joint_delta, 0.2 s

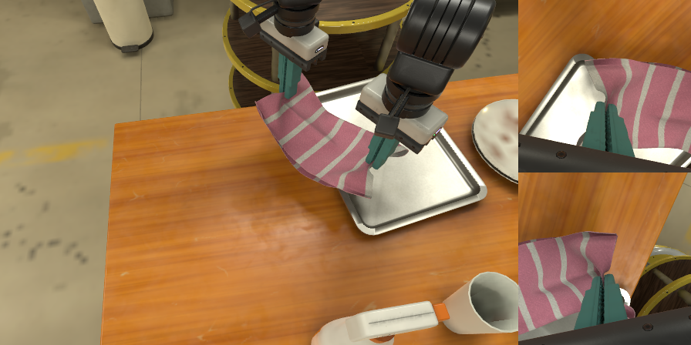R joints -13 21 -17 128 -7 32 59, 471 -187 141, 0 -1 -100, -83 -56 0, 4. L joints -14 49 14 81 -23 57 -19, 649 -69 140, 0 0 -100, -83 -55 0, 3. Camera 945 -308 654, -50 6 -86, 15 99 -1

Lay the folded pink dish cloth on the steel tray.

R414507484523520488645496 L541502534507468502412497
